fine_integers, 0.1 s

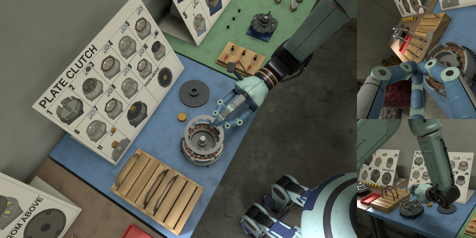R 370 110 142, 3 95 -30, 12 -30 -95, 0, tips 0 -8 147, 6 4 146, -5 5 146. Base. Camera 219 334 747, 34 -22 -91, -64 -77 -6
36999,11011,14175,-18737,-887,-1064,0,0,-778,14672,612,446,14623,-498,464,14635,0,0,0

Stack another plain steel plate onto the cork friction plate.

36961,11015,12452,-18100,582,-1179,251,0,603,13881,-844,-526,13573,1069,-581,13539,-3,-3,0
